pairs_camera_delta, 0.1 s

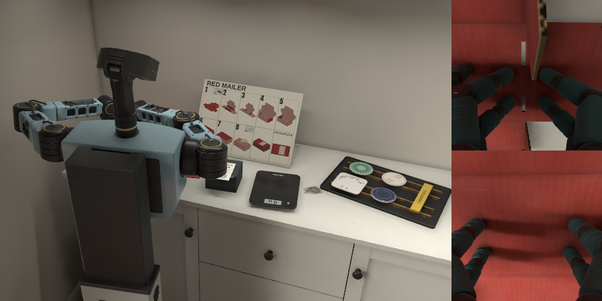R -337 37 1958, -1 86 51, -98 -11 16, 88, tips 18 -53 131, 19 52 131, -19 52 131, -19 -53 131. L -458 18 1973, -2 86 51, -98 -11 15, 26, tips 18 21 131, 19 -22 131, -19 -21 131, -19 21 131. Base. Camera 1056, 1 -86 -51

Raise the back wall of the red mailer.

R: position x=+1 y=+10 z=+6 rotation rx=-0.1 ry=-0.1 rz=-0.1 grip=-1 thumb thumb_x=+0 thumb_y=+1 thumb_z=+0 index index_x=+0 index_y=-1 index_z=+1 middle middle_x=+0 middle_y=-1 middle_z=+1 ring ring_x=+0 ring_y=+1 ring_z=+1 | L: position x=-1 y=-1 z=+3 rotation rx=-0.1 ry=+0.0 rz=+0.0 grip=+1 thumb thumb_x=+0 thumb_y=+0 thumb_z=+0 index index_x=+0 index_y=+0 index_z=+0 middle middle_x=+0 middle_y=+0 middle_z=+0 ring ring_x=+0 ring_y=+0 ring_z=+0 | base forward=+0 left=+0 turn_left=+0.0
